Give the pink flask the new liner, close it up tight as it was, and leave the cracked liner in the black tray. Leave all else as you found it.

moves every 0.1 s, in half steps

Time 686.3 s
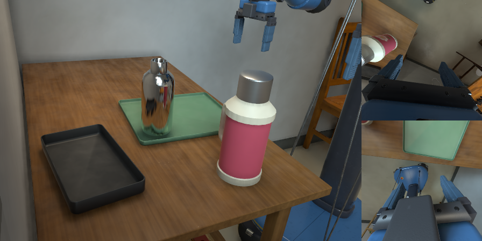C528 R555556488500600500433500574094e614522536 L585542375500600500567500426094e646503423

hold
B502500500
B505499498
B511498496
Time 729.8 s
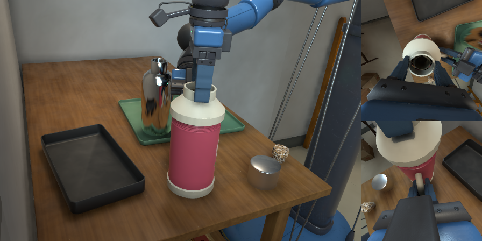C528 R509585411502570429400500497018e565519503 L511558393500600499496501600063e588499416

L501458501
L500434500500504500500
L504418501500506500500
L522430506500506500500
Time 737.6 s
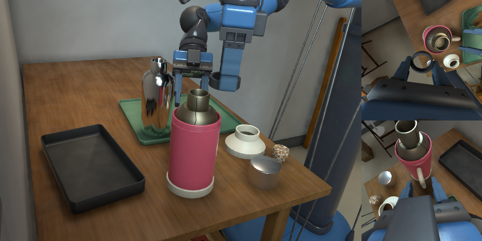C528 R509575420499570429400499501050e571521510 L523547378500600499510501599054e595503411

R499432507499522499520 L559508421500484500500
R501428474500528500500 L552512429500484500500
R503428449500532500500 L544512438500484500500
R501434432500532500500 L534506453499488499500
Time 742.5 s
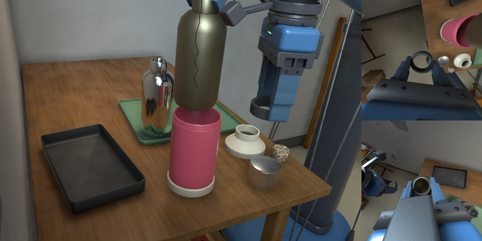C528 R507515393457571444420500560044e565514487 L536549360500600499496500600054e602505403

R410486514500508500500
R395512519500508500500
R392532522499510501500
R398542522499510501500
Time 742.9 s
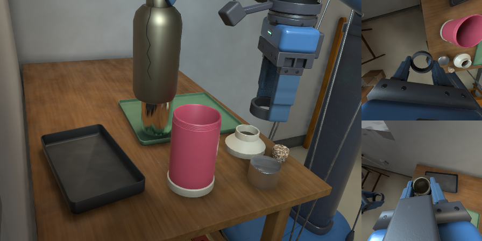C528 R485517397454570446424500565044e556511485 L536549360500600499496501600054e602505403

R405544520500508500500
R408552517500508500500
R409560516500510500500
R416568514500510500500
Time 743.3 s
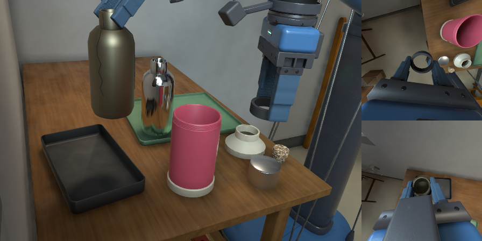C528 R463529401450570449429500570044e547508485 L536549360500600499496501600054e602505403

R424572513500508500500
R438578512500508500500
R454578510500508500500
R476566506501506501500
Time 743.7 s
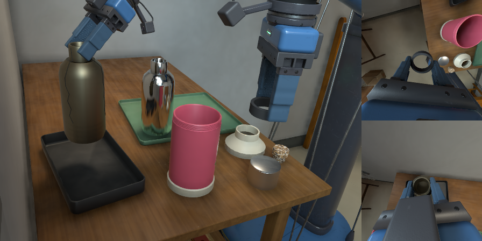C528 R448547403447570452433500575044e540504483 L536550360500600499496501600054e602505403

R493546505
R501520501
R503504500
R503498500
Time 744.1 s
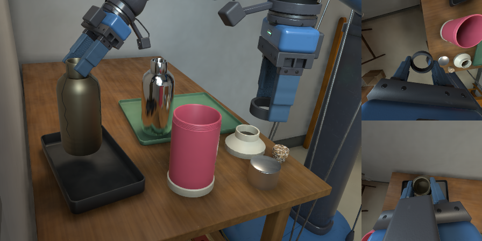C528 R447553403446570454434499576044e539503482 L536549360500600499496501600054e602505403

hold
R501500501
R501508501
R501520501
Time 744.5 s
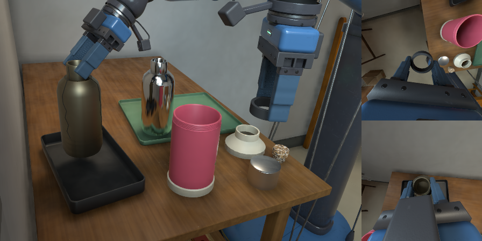C528 R447555403446570454434499575044e539503482 L536549360500600499496501600054e602505403

R500530500
R500532500
R501526501
R501518501501500499527
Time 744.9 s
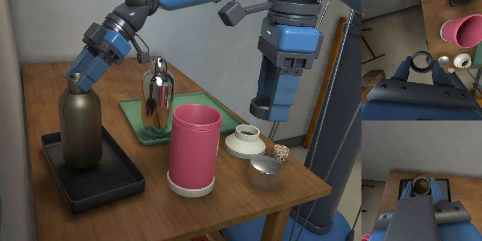C528 R447562403446570454434499575044e538501481 L536549360500600499496501600054e602505403

R500512500
hold
R501500501
hold
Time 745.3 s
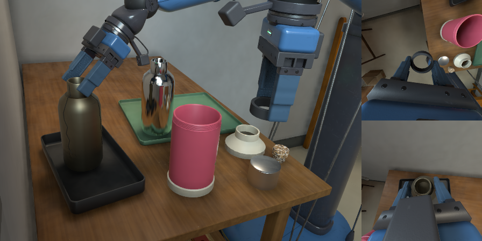C528 R447563403446571454434499575069e537500480 L536549360500600499496501600054e602505403

hold
hold
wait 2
R503480500501500499500
R506460502503500497500
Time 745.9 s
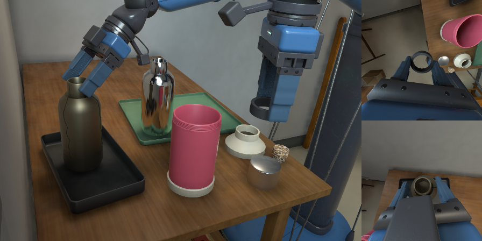C528 R447562403447571454434499575071e538501481 L536550360500600499496501600054e602505403

R509442508504500493500
R516434515505500491500
R536442532507500493500
R558464552508500491500
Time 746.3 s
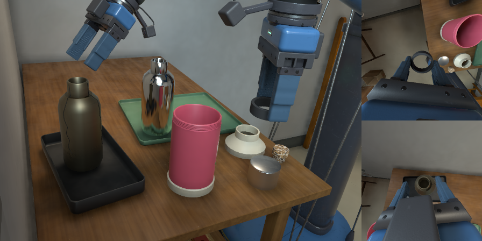C528 R452549407451576457434500575071e542505485 L536550360500600500496500600054e602505403

R569484567509500490500
R575500575511500488500
R581512577511500488500
R583518576509500490500
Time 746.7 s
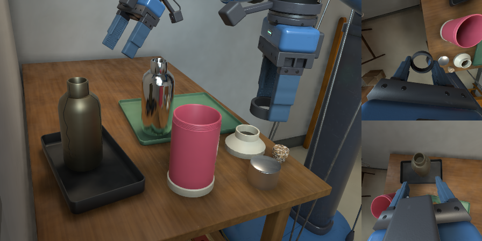C528 R468548423457582463434500575071e554514495 L536549360500600500496500600054e602505403

R582520573509500490500
R585518570511500488500
R584516569511502488500
R576512568509500490500
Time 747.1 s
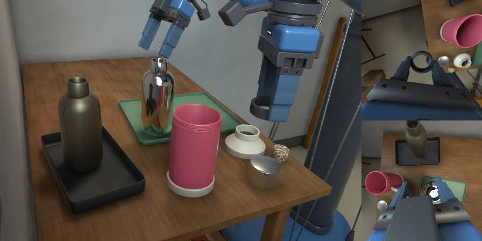C528 R487551438464588469435500576071e567520507 L536549360500600500496500600054e602505403

R560508553507500493500
R543504536505500494500
R524502516
R506500502
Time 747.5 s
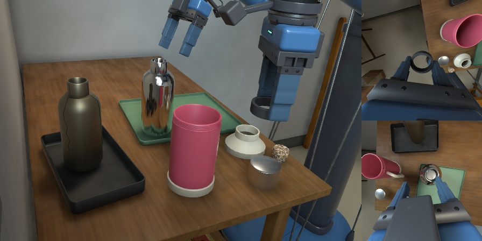C528 R497552447468590472435500576071e574522513 L537549360500600499496501600054e602505403

R500500500 L499500499
hold
R499500501
R486498504
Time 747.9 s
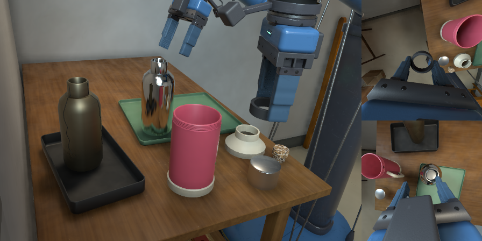C528 R497552447468590472435500576071e574522513 L536549360500600499496501600054e602505403

R473498506
R467502511
R465508512
R478524510
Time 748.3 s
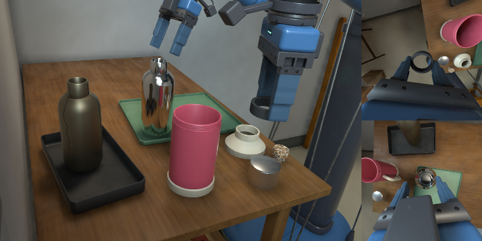C528 R490553449468591472435500576071e571521511 L536549360500600499496501600054e602505403

R492538506
R499544504
R500540503500500500460
R499528501500500500460
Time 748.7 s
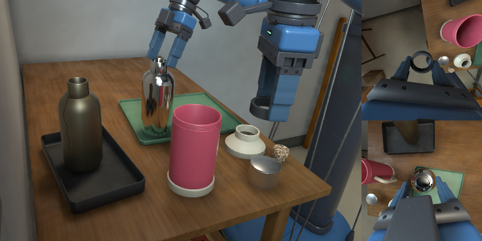C528 R489562450468591472435501576071e572521512 L536549360500600499496501600054e602505403

R499516499500500500460
R499506499500500500460
R500500500501500501460
R501500501501500501460
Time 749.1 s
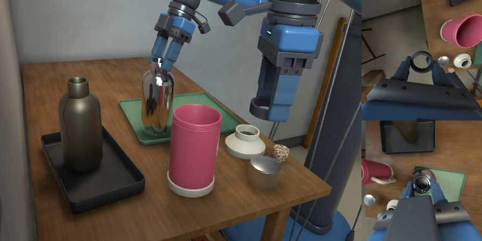C528 R488564450468591472435500576043e572521512 L536549360500600499496501600054e602505403

R501500501500500500490
R500500500500500500490
R500500500500500500490
hold
hold
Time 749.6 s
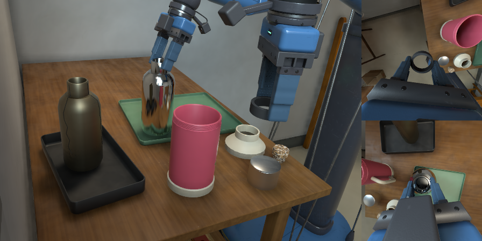C528 R488564450468591472435500576043e572521512 L536549360500600499496501600054e602505403

R501480499500498500500
R503458497500496500500
R500430494499494501500
R501410490499490501500
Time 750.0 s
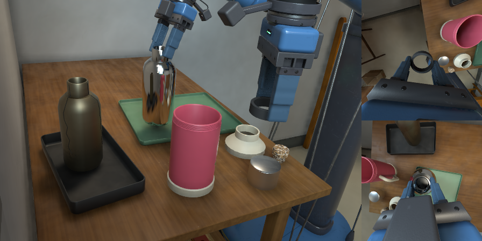C528 R489553449469591471432500573043e570521511 L536549360500600499496501600054e602505403

R504400480500488500500
R509398468500488500500
R517400456499490501500
R523406443499488501500
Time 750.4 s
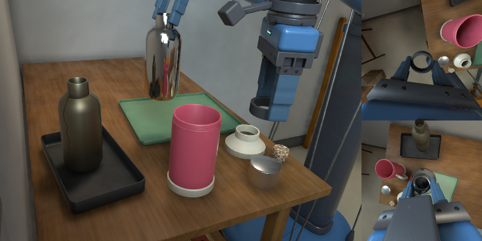C528 R491532441472591469426500567043e563519504 L536549360500600499496501600054e602505403

R530420430499488501500
R533434417499488501500
R537448413500488500500
R541458411500488500500
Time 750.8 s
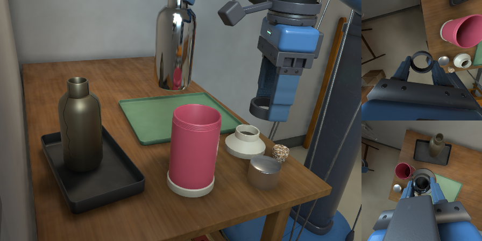C528 R498520425474591467421500561043e556514491 L536549360500600499496501600054e602505403

R544468408497488500500
R544478405497488500500
R540492410500488500500
R536504417500490500500
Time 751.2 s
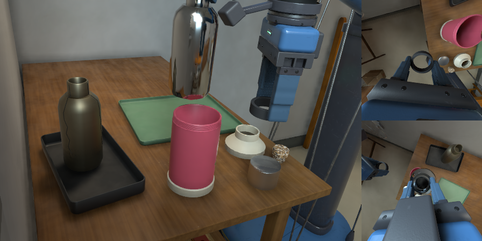C528 R508516402478591464415500552043e556509479 L536549360500600499496501600054e602505403

R529512437499492499500
R519514461497494500500
R509508484
R504500498
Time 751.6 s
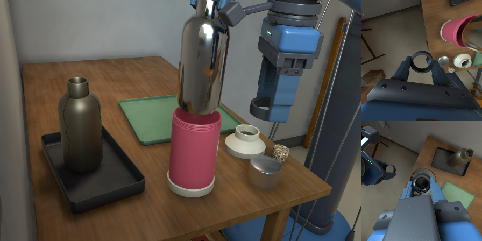C528 R511518394479590463413500550043e557507475 L536550360500600500496500600054e602505403

R501496501500500500500
hold
R499500501
R497512503
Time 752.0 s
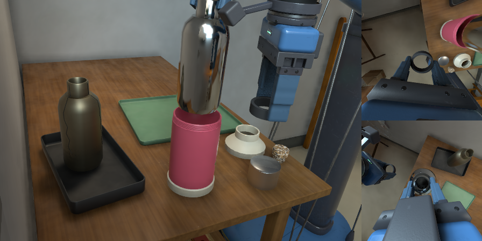C528 R511519394479591463413500550043e557507475 L536549360500600499496501600054e602505403

R496522504
R498526506
R500528506
R500526503
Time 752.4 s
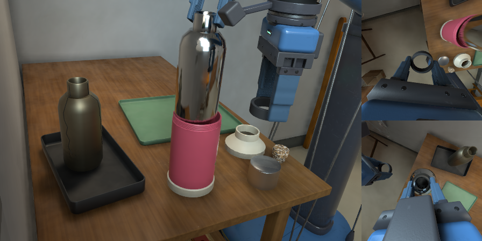C528 R511525395479591463413500549043e558509478 L536549360500600499496501600054e602505403

R501526501
R502540504
R500556506
R500574503
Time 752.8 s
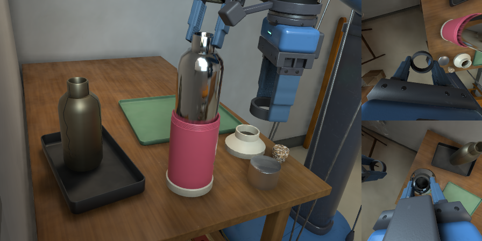C528 R511536395480590462413501549043e560511481 L536549360500600499496500600054e602505403

R500588500
R501590499
R503584500
R501566501
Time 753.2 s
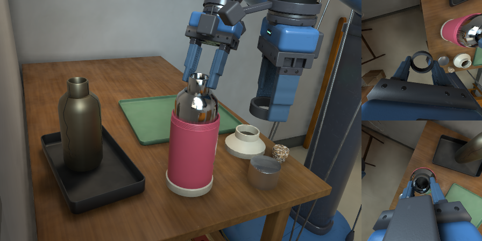C528 R511556395479590463413500550043e562513485 L536549360500600499496501600054e602505403

R501544501
R501520501
R501504501
hold
hold
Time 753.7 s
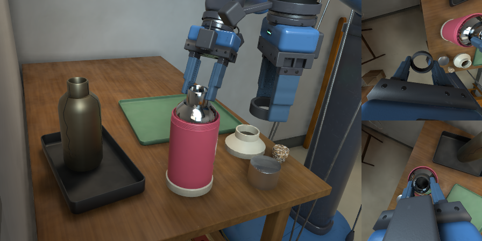C528 R511561395479591463413500550043e563514486 L536549360500600499496501600054e602505403

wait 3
R500496500
hold
R501496501
hold
hold
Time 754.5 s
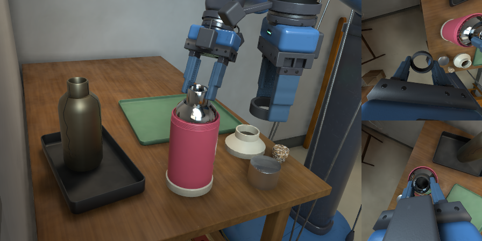C528 R511560395479591463413500550043e563514486 L536549360500600499496501600054e602505403

R501500501
R501504501
R500508503
R499508501
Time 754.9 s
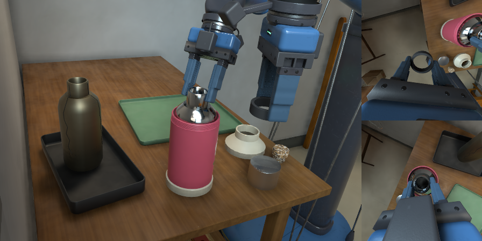C528 R511562395479590463413501549043e563514486 L536549360500600499496501600054e602505403

R500508500
R501506501
R501498501
hold
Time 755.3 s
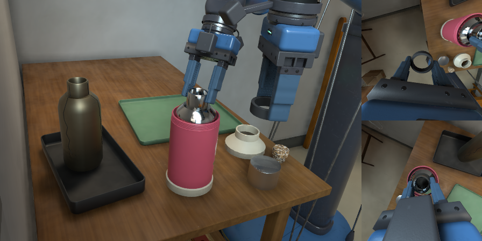C528 R511562395479590463413500550043e563514486 L536549360500600499496501600054e602505403

hold
hold
hold
hold
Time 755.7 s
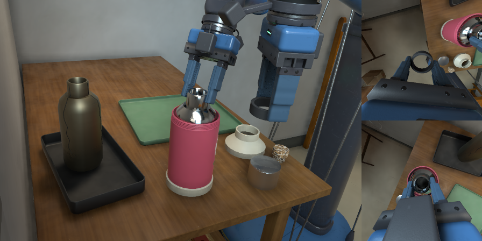C528 R511562395479591463413500550043e563514486 L536549360500600499496501600054e602505403

R500500500500500500517
hold
hold
hold
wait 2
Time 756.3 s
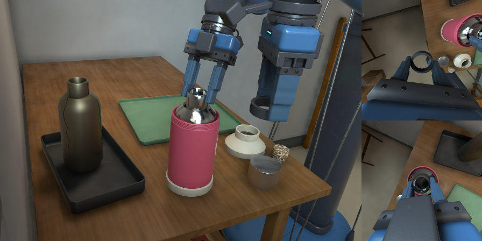C528 R511562395479591463413500550043e563514486 L536549360500600499496501600054e602505403

hold
hold
hold
hold
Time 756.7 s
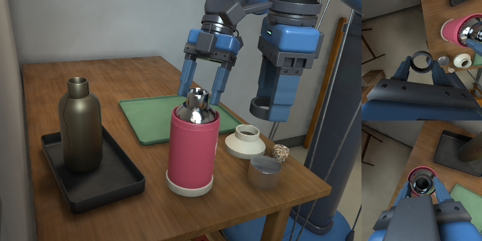C528 R511562395479591463413500550060e563514486 L536549360500600499496501600054e602505403

R499488501
R497468500
R497450503499496501500
R498442511495490503500
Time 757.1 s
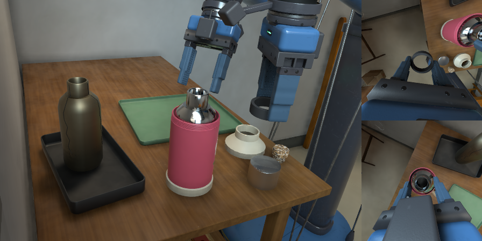C528 R510554396480590462412500547060e562514486 L536549360500600499496500600054e602505403

R498454533490484502500 L495500509
R498476557487478502500 L484502524500502500500
R500506575483474504500 L473500543500504500500
R502532585480470504500 L460496561500506500500
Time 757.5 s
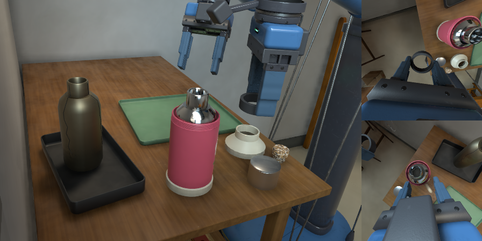C528 R510552409485585449405502531060e566518498 L532550366500600500498500600054e601505405

R502550585480468504490 L449494575500508500500
R502560579480468504500 L443494583500508500500
R500568564480470504500 L440498583500508500500
R500574543482472505500 L443502580501508501500
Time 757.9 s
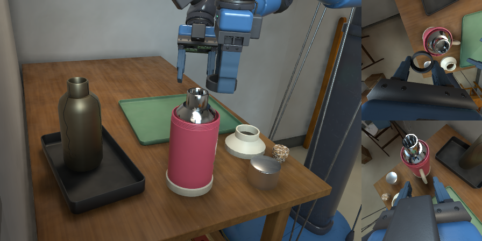C528 R510566425497575434400502507051e574522513 L519549385500600499504501600054e594503412

R501568517485476505500 L452508570501508501500
R502550491490484502500 L464518553500506500500
R502528483496492502500 L478522534
R501510490 L491518513501502501500
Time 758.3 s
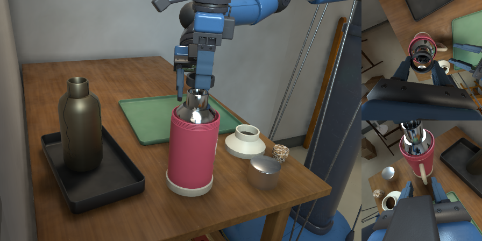C528 R510575424503571429400500496050e573522512 L512553395501600499508501600054e589500417

L499510501
R503498500
hold
hold
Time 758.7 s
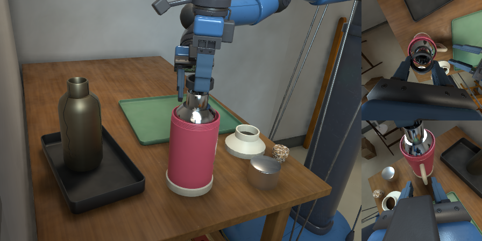C528 R511575424503571429400500496050e573522512 L512554395500600500508500600054e589500417

hold
hold
R495508493500498500500 L500510503
R490516484500496500500 L500520506
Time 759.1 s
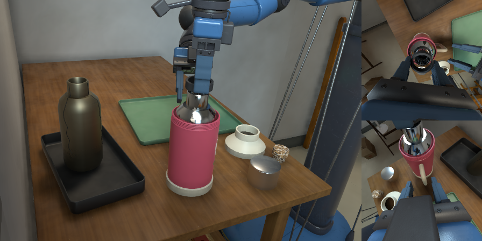C528 R510576423503571429400500495050e572521512 L512556396500600500508500600054e589500417

R493526472500496500500 L500526506
R496536465500496500500 L502528504
R499534465 L503532503500500500500
R501526472500500500460 L501530501500500500520
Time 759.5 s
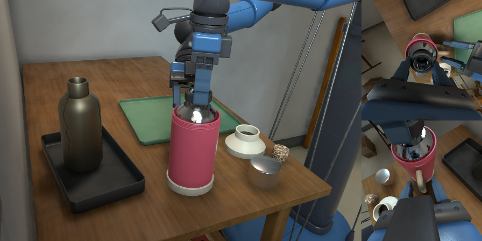C528 R509583415505571429400500493050e566520506 L512562396500600500508500600054e589500417

R502518483500500500460 L500522500
R502508491500500500460 L500512500
R503502497 L500504500
R503500500500500500463
